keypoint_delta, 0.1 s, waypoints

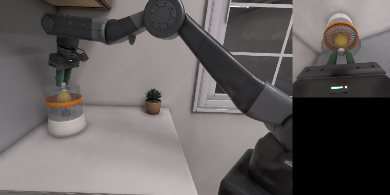R -348 152 635, -30 95 9, -31 -1 -95, 27. Camera 370, 1 31 95, 100 -3 0

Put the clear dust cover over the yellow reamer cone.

R500505498492500476509500527
